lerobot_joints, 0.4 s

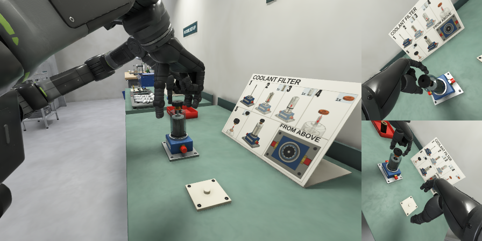R joints 123 44 -80 94 95 -80 24, 540 -153 1089, 0 0 -100, 86 50 0, 83, tips 15 -3 125, 24 96 126, 6 96 125, -10 40 66, -21 39 60. L joints 121 26 -88 84 76 -84 58, 607 91 1044, 0 0 -100, -100 0 0, 15, tips -6 -26 125, 35 -67 126, 6 -44 70, -10 -41 63, -22 -41 57. Torso joints 181. Camera 440 -517 1183, 27 91 -32, 96 -29 -3
{"right_j1.pos": 122.9, "right_j2.pos": 43.6, "right_j3.pos": -80.1, "right_j4.pos": 93.8, "right_j5.pos": 94.8, "right_j6.pos": -80.0, "right_j7.pos": 23.8, "right_grip.pos": 87, "right_thumb_x.pos": 15.5, "right_thumb_y.pos": -2.6, "right_thumb_z.pos": 124.6, "right_index_x.pos": 24.2, "right_index_y.pos": 95.7, "right_index_z.pos": 125.8, "right_middle_x.pos": 6.3, "right_middle_y.pos": 96.1, "right_middle_z.pos": 125.4, "right_ring_x.pos": -9.6, "right_ring_y.pos": 40.3, "right_ring_z.pos": 66.0, "right_little_x.pos": -21.4, "right_little_y.pos": 39.1, "right_little_z.pos": 59.6, "left_j1.pos": 120.9, "left_j2.pos": 26.3, "left_j3.pos": -87.6, "left_j4.pos": 84.0, "left_j5.pos": 76.5, "left_j6.pos": -84.2, "left_j7.pos": 58.1, "left_grip.pos": 16, "left_thumb_x.pos": -5.7, "left_thumb_y.pos": -25.6, "left_thumb_z.pos": 124.5, "left_index_x.pos": 35.1, "left_index_y.pos": -67.2, "left_index_z.pos": 125.8, "left_middle_x.pos": 6.3, "left_middle_y.pos": -44.2, "left_middle_z.pos": 69.7, "left_ring_x.pos": -9.8, "left_ring_y.pos": -41.2, "left_ring_z.pos": 62.7, "left_little_x.pos": -21.8, "left_little_y.pos": -40.9, "left_little_z.pos": 56.7, "t1.pos": 181.5}

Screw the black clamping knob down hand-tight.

{"right_j1.pos": 122.9, "right_j2.pos": 43.7, "right_j3.pos": -80.1, "right_j4.pos": 93.9, "right_j5.pos": 94.8, "right_j6.pos": -80.0, "right_j7.pos": 23.9, "right_grip.pos": 87, "right_thumb_x.pos": 15.6, "right_thumb_y.pos": -2.5, "right_thumb_z.pos": 124.6, "right_index_x.pos": 24.2, "right_index_y.pos": 95.9, "right_index_z.pos": 125.8, "right_middle_x.pos": 6.2, "right_middle_y.pos": 96.3, "right_middle_z.pos": 125.3, "right_ring_x.pos": -9.6, "right_ring_y.pos": 39.5, "right_ring_z.pos": 65.4, "right_little_x.pos": -20.8, "right_little_y.pos": 39.5, "right_little_z.pos": 59.1, "left_j1.pos": 120.9, "left_j2.pos": 26.4, "left_j3.pos": -87.5, "left_j4.pos": 84.1, "left_j5.pos": 76.5, "left_j6.pos": -84.1, "left_j7.pos": 58.1, "left_grip.pos": 30, "left_thumb_x.pos": 17.3, "left_thumb_y.pos": -17.9, "left_thumb_z.pos": 124.5, "left_index_x.pos": 13.2, "left_index_y.pos": -75.0, "left_index_z.pos": 125.6, "left_middle_x.pos": 6.3, "left_middle_y.pos": -44.2, "left_middle_z.pos": 69.8, "left_ring_x.pos": -9.8, "left_ring_y.pos": -41.2, "left_ring_z.pos": 62.8, "left_little_x.pos": -21.6, "left_little_y.pos": -40.9, "left_little_z.pos": 56.7, "t1.pos": 181.5}
